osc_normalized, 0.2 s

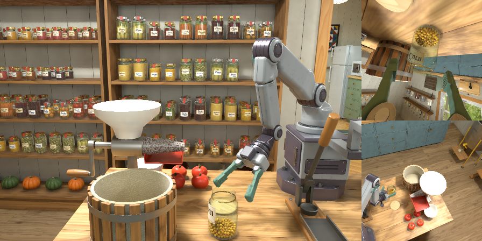R 319 289 121, 58 53 -62, -67 74 0, 100. Camera 419 1051 487, 6 -97 -22, -100 -6 0

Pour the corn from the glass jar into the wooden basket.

[0.018, 0.010, -0.047, 0.015, -0.027, 0.000, -1.00]
